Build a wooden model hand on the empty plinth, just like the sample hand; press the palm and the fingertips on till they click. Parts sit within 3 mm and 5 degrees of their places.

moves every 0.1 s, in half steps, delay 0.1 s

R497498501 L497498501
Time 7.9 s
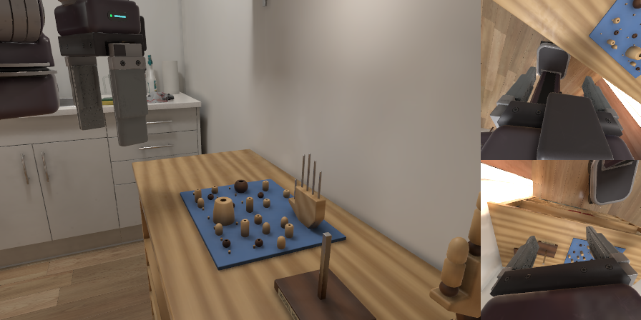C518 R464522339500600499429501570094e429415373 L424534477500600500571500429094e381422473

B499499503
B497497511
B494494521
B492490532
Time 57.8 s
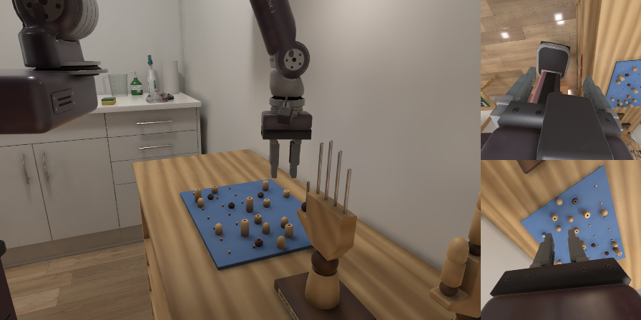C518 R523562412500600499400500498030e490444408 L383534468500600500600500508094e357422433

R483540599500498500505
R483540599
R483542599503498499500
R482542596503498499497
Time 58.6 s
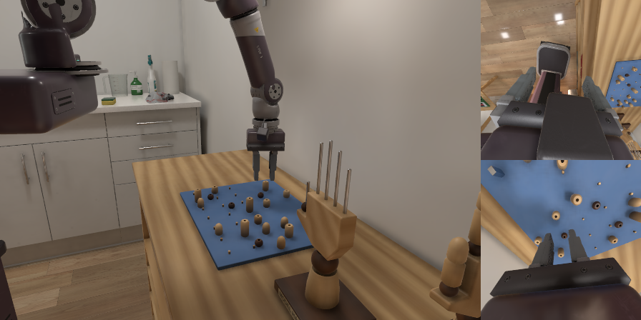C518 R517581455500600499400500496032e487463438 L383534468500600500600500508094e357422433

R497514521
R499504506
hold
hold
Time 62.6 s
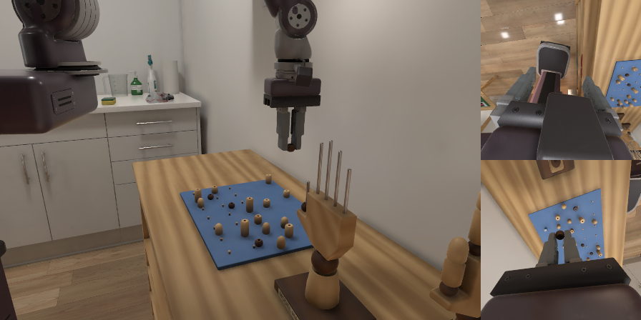C518 R526542400501600501403501476017e482431401 L383534468500600499600500508094e357422433

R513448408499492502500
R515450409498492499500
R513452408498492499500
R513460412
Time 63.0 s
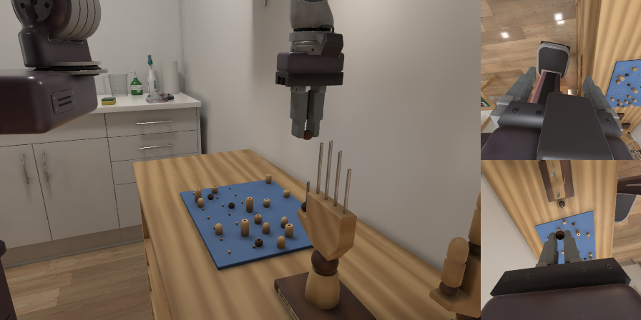C518 R529532381501600501404501471017e478427391 L383534468500600500600500508094e357422433

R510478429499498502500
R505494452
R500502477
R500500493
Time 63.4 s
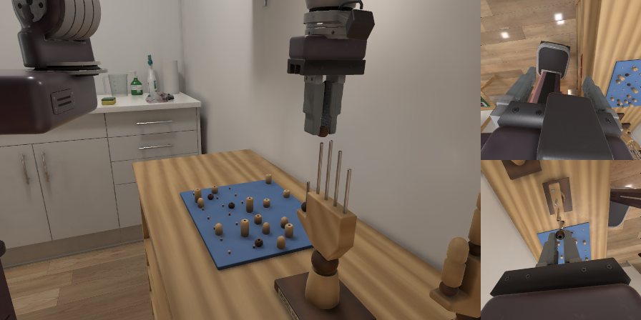C518 R531528367500600501405500469017e478428383 L383534468500600500600500508094e357422433

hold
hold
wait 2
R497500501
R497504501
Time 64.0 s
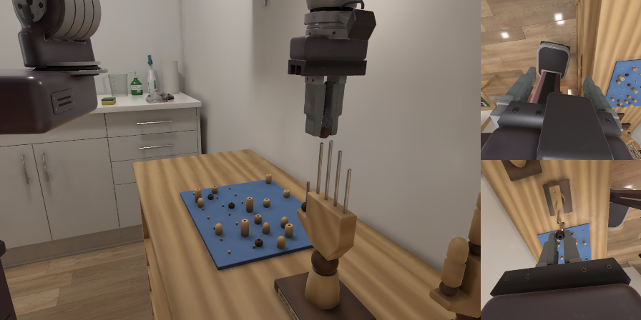C518 R531528367500600500405500469017e478428383 L383534468500600500600500508094e357422433

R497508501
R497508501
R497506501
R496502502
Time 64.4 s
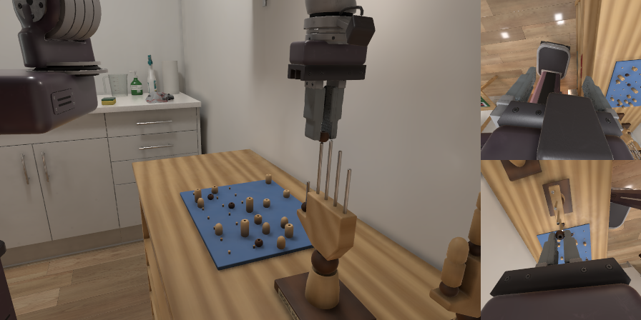C518 R531530367500600500405500469017e479429383 L383534468500600500600500508094e357422433

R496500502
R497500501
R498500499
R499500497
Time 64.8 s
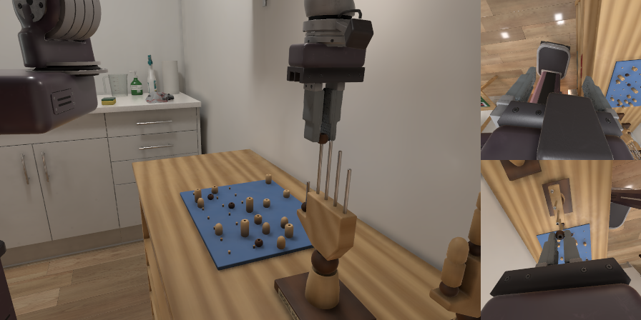C518 R530530367500600500405500469017e479429383 L383534468500600500600500508094e357422433

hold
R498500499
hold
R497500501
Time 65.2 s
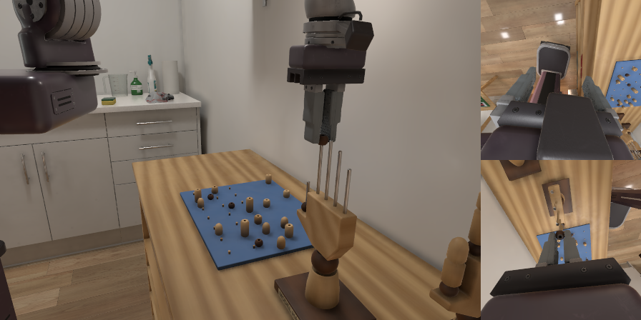C518 R531531367500600500405500469017e479429382 L383534468500600500600500508094e357422433

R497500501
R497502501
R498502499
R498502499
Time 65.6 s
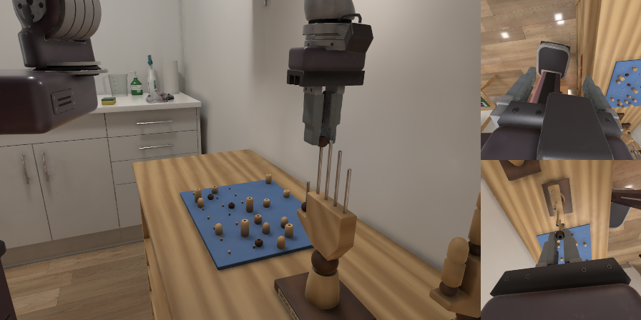C518 R530532367500600500405500469017e479430382 L383534468500600500600500508094e357422433

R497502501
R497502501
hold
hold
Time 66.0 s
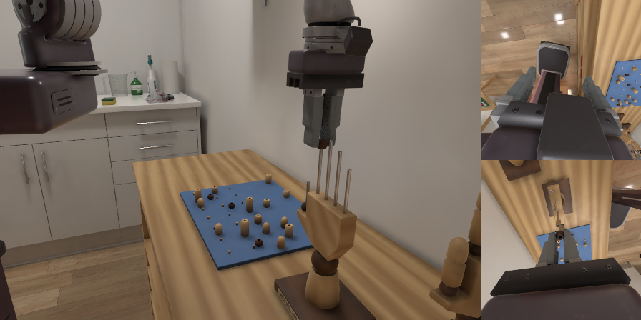C518 R530532367500600500405500469017e480430382 L383534468500600500600500508094e357422433

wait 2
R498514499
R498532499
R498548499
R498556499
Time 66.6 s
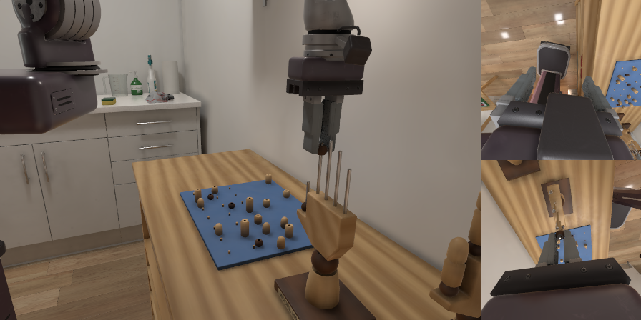C518 R530536367500600500405500469017e481432382 L383534468500600500600500508094e357422433

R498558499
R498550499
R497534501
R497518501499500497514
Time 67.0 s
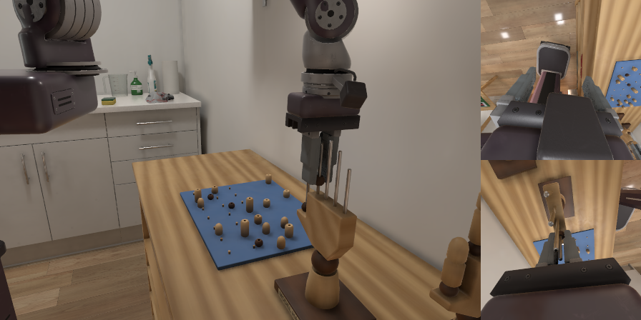C518 R531548367499600500405499469017e486439380 L383534468500600500600500508094e357422433

R497506501501498498509
hold
R498498499500500500500
hold
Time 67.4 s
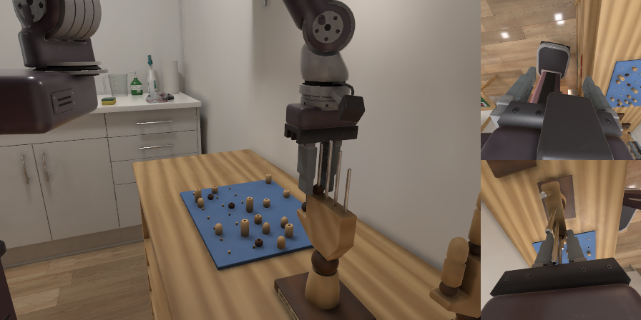C518 R531551367500600501405500468026e486441380 L383534468500600500600500508094e357422433

R497498501
hold
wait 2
R498474499
R498448499
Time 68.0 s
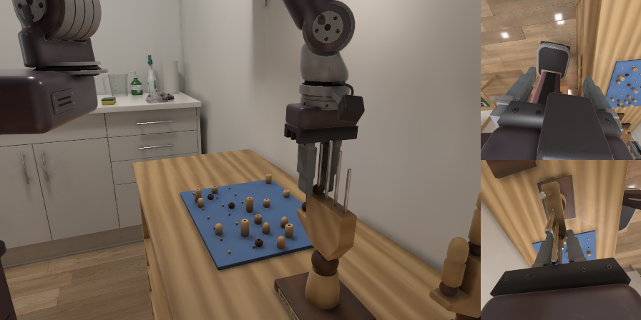C518 R531551367500600500405500469026e486441380 L383534468500600500600500508094e357422433

R497422501
R496414502
R495432509
R492462518
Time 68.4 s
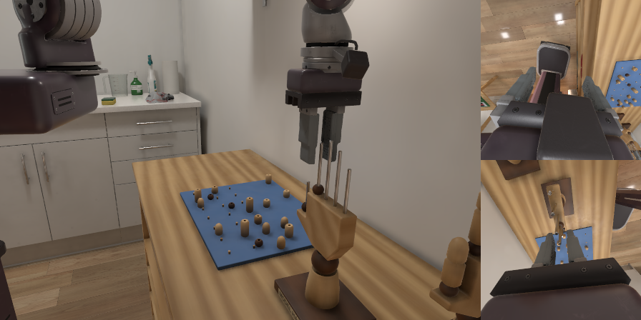C518 R530536367501600500405501469026e481432382 L383534468500600500600500508094e357422433

R481498544499496502500
R467528567500492500500
R459544580500488500500
R456546586500486500505
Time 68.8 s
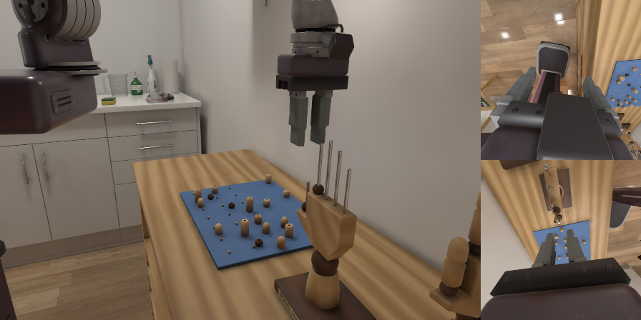C518 R527535376500600500406500466026e478428387 L383534468500600500600500508094e357422433

R457548588502486501500
R457550588502486501500
R458552587500484500500
R459552585501484498500
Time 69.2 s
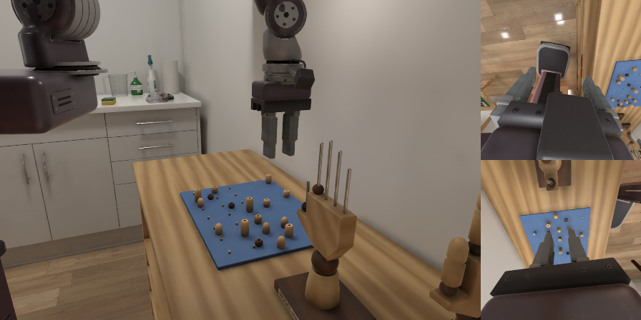C518 R518546395500600500410500456031e480430397 L383534468500600500600500508094e357422433

R459554585503486499500
R459554585502486501500e520532561 Le500500500
R457556584502484501500
R460556583503486499500
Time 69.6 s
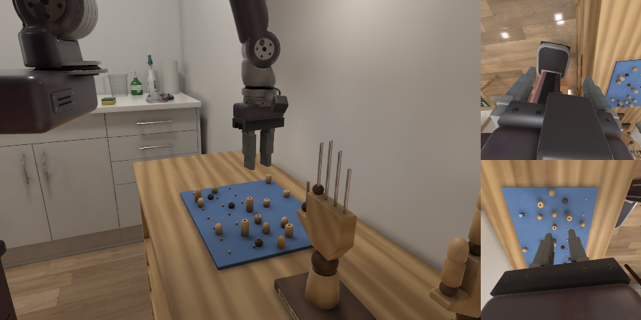C518 R509558414500600499416499446031e483436410 L383534468500600500600500508094e357422433

R460560583501486498500
R462560580501486498500
R462562575503486499500
R467564571503486499500
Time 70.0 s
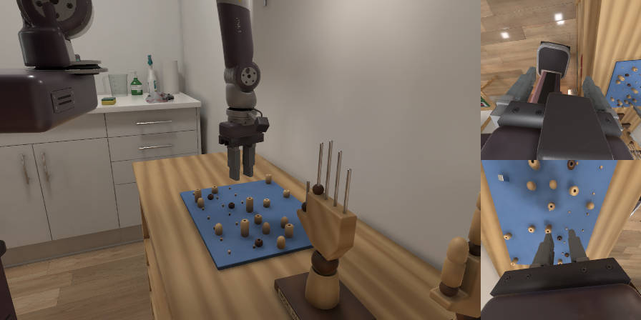C518 R502570430500600499421499438031e484447425 L383534468500600500600500508094e357422433

R478556550
R485544529
R493522512
hold
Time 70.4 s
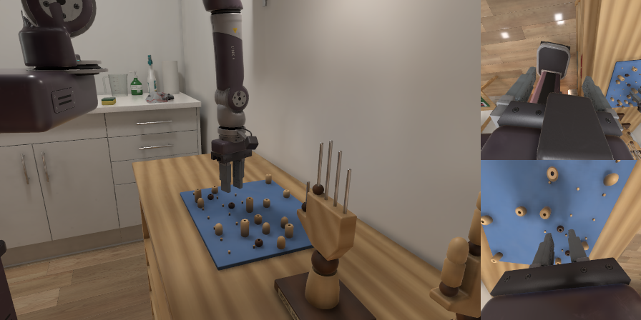C518 R496584444500600500426500433031e483458436 L383534468500600500600500508094e357422433

R498498499
hold
R498500499
R499510497
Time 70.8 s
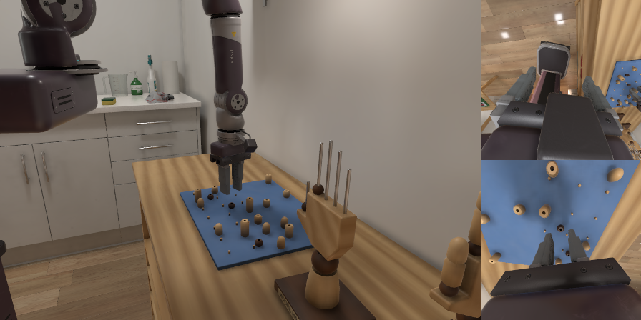C518 R495585444500600500426500433031e483459437 L383534468500600500600500508094e357422433

R499522497
R498534499
R498540499
R498536499
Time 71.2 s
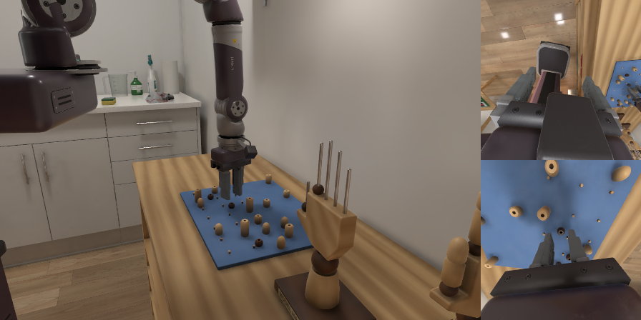C518 R495590444500600500426500433031e484464437 L383534468500600500600500508094e357422433

R498526499
R498512499
R499502497
hold
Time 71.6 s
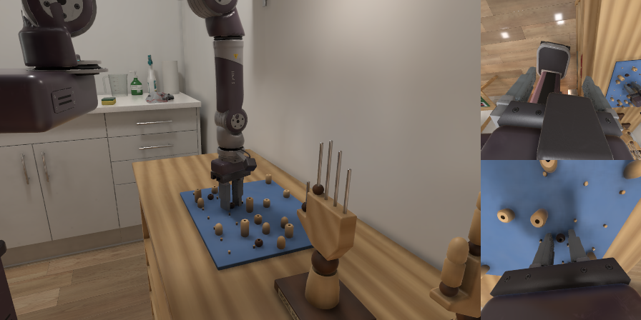C518 R495596444500600500426500433031e485470438 L383534468500600500600500508094e357422433

R498498499500500500470
hold
hold
hold
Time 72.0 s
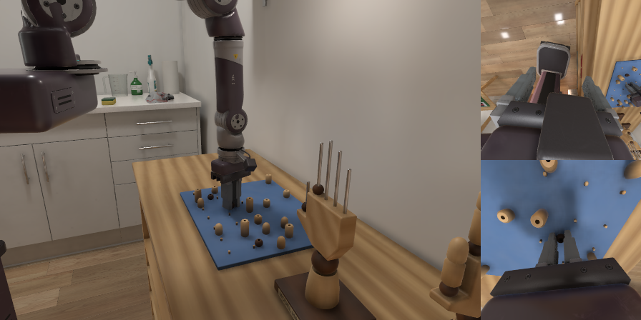C518 R495596444500600500426500433017e485470438 L383534468500600500600500508094e357422433

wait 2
R499478497
R501456494
R508436479500502500500
R515426460500506500500
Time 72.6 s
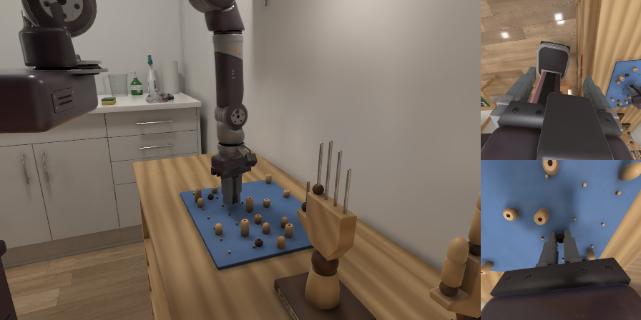C518 R496592444500600500426500433016e485466437 L383534468500600499600500508094e357422433

R520422442500510500500
R524424433499512502500
R527428430499512502500
R528430428499512502500
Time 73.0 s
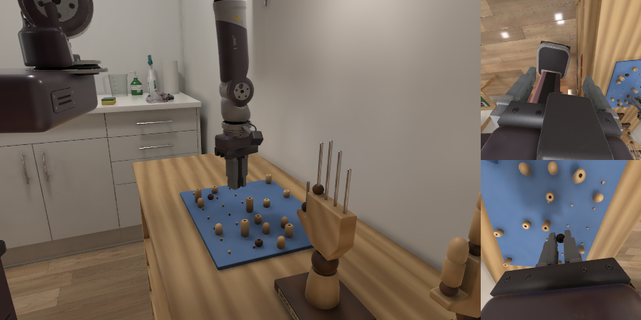C518 R499578435501600501423501437016e485451426 L383534468500600499600500508094e357422433

R529432427499512502500
R530434425497510501500
R531434423497512501500
R531438423499512502500
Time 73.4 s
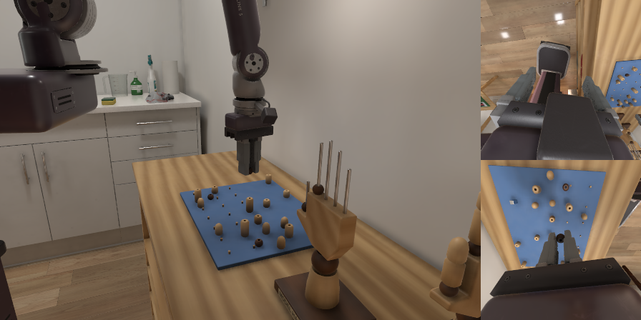C518 R507561417500600501417501444016e483438412 L383534468500600499600500508094e357422433

R532438422500512500500
R532438422498512499500
R532440422497512501500
R533442420499512502500
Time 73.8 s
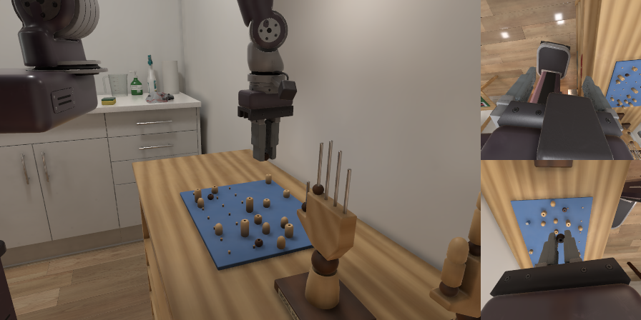C518 R514548401501600501412501452016e479430400 L383534468500600499600500508094e357422433

R536444419499512502500
R537444417498512499500
R535448418498512499500
R536450416499512502500
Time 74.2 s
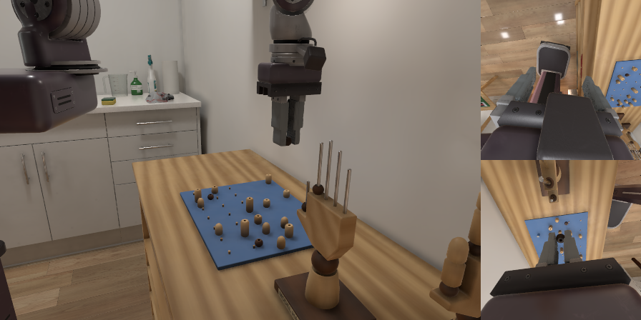C518 R522535383501600501408501460016e476426391 L383534468500600500600500508094e357422433

R538454416499510502500
R537464422498508499500
R529482438
R518498457
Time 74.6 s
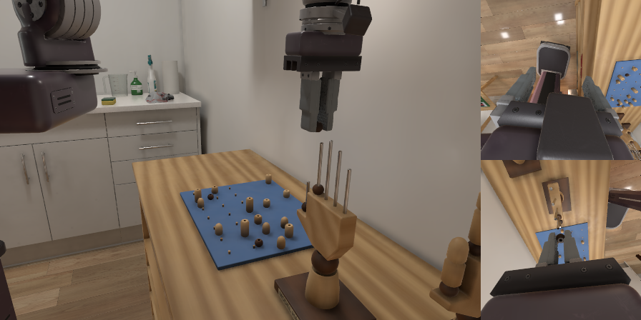C518 R530526366500600501405500467016e477427382 L383534468500600500600500508094e357422433

R508502479
R501500494
hold
hold
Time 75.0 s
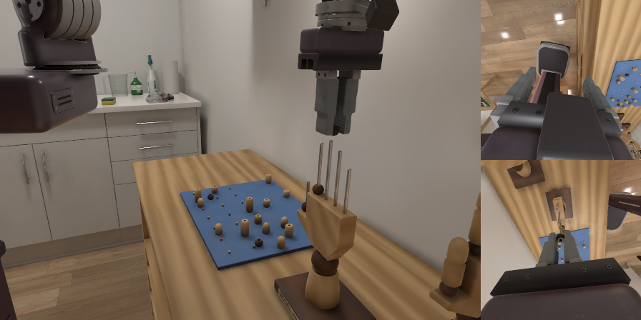C518 R533526360500600500405500468016e479429379 L383534468500600500600500508094e357422433

hold
hold
R497500501
R497506501
R496508502
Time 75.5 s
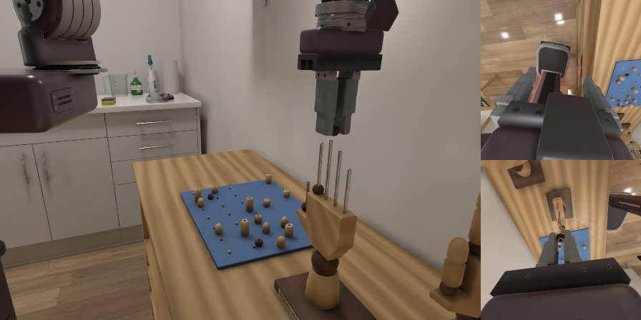C518 R533526360500600500405500468016e479429379 L383534468500600500600500508094e357422433

R496506502
R497504501
R497504501
hold
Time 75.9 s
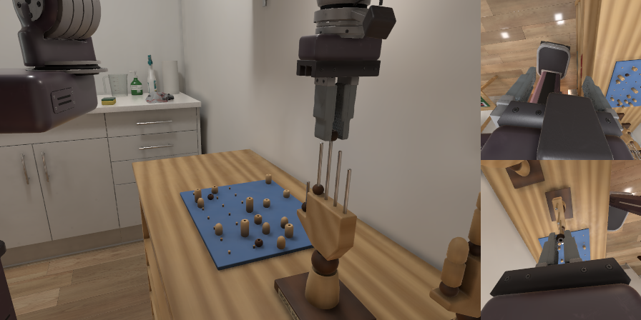C518 R533528360500600500405500468016e479430379 L383534468500600500600500508094e357422433

R497500501
R498500499
hold
R498500499
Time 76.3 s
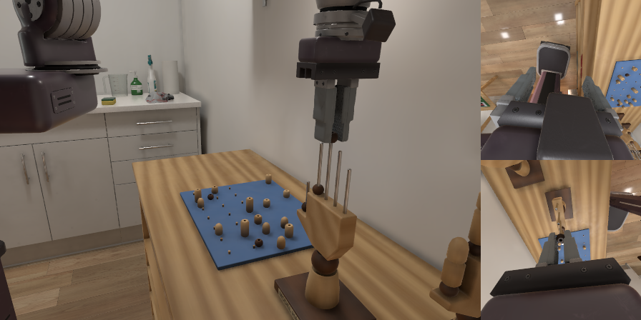C518 R533529360500600500405500468016e480430379 L383534468500600500600500508094e357422433

hold
R497500501
hold
R499500502
R497500501
R497502501
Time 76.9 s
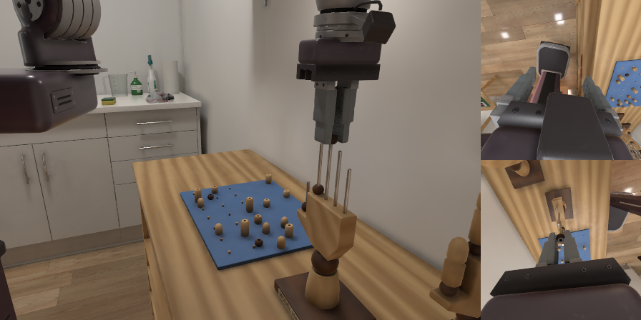C518 R533529360500600500405500468016e480431379 L383534468500600500600500508094e357422433

R497504501
R497504501
hold
hold
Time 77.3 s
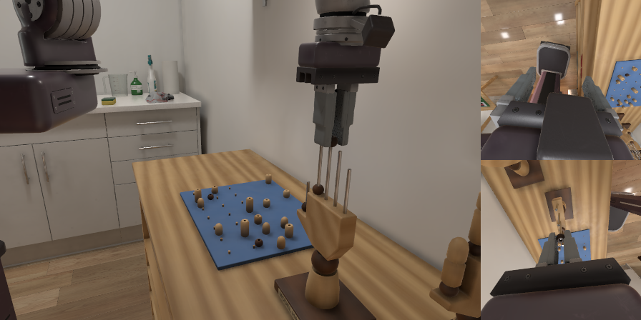C518 R533530360500600500405500468016e480431379 L383534468500600500600500508094e357422433

hold
R498514499
R498534499
R499550502
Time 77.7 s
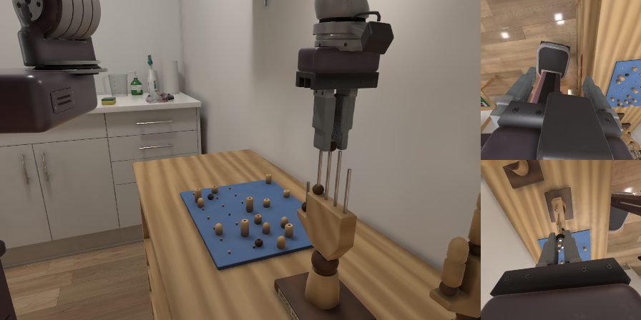C518 R533533360500600500405500468016e481432379 L383534468500600500600500508094e357422433

R497558501
R497558501
R497550501
R497534501
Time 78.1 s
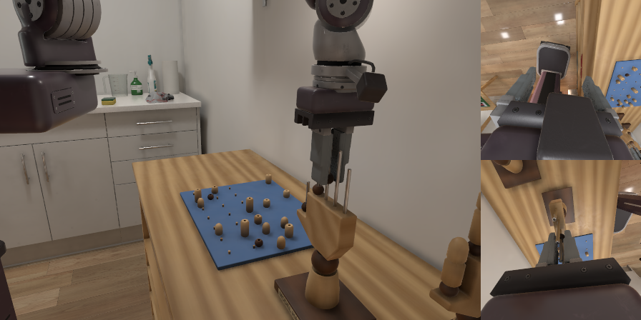C518 R533545360500600500405500468017e485439377 L383534468500600500600500508094e357422433

R497520501500502500515
R497508501500502500509
hold
hold
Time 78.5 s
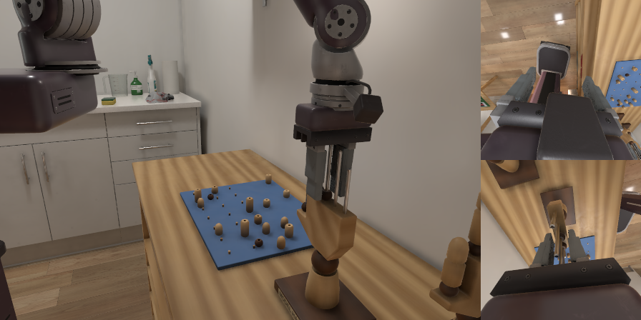C518 R533550360500600500405500469025e487443377 L383534468500600500600500508094e357422433

hold
hold
R498474499
R498446499
R497420501
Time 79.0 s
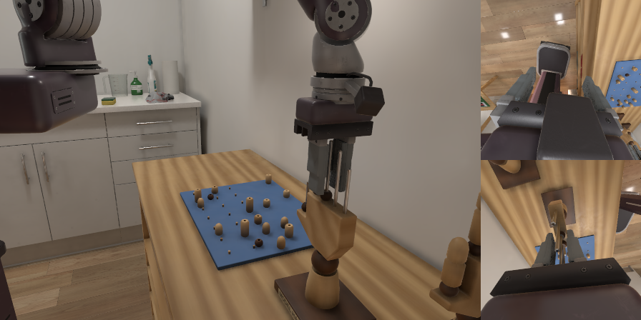C518 R533546360500600500405500469026e486441377 L383534468500600500600500508094e357422433

R496402502
R493398508500504500500
R486404520500510500500
R473428542502522501500
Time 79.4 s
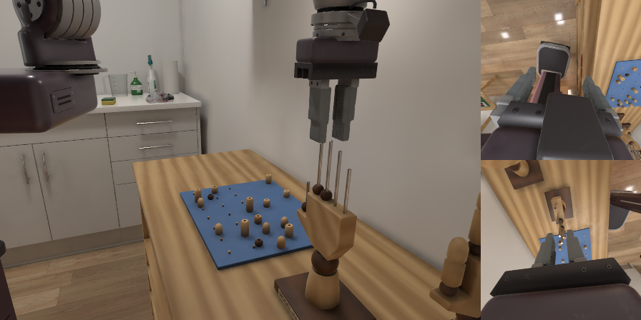C518 R532526361501600500404501471026e479430380 L383534468500600500600500508094e357422433

R460458564501532503500
R452494574501536503500
R450522577499538502505
R454546570502538501500
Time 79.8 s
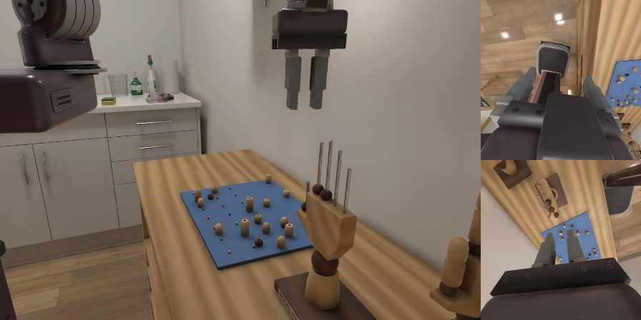C518 R524520375501600500400501494026e471420387 L383534468500600500600500508094e357422433

R460560564502538501500
R466570554502538501500
R470576547500538500500e535526519 Le498500499
R474582540500538500500
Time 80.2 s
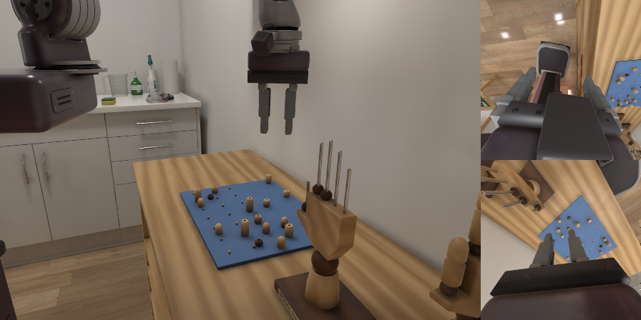C518 R516534388500600500403500523031e472422393 L383534468500600500600500508094e357422433

R477586535500538500500
R481588528500536500500
R484590523501536498500
R486592520501538498500
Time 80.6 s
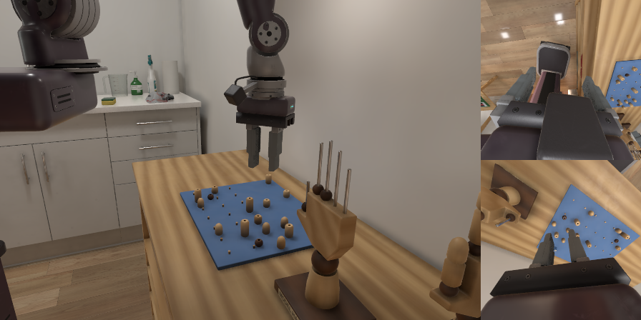C518 R512554395499600499413500549031e481431396 L383534468500600500600500508094e357422432

R488592516501538498500
R493592512501536498500
R494590506500532500500
R496578502498522499500
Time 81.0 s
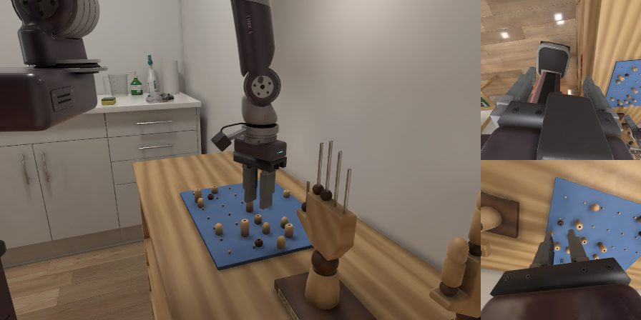C518 R510575399499600500430499571031e490448398 L383534468500600500600500508094e357422432

R497560501499510497500
R497530501
R498508499
hold
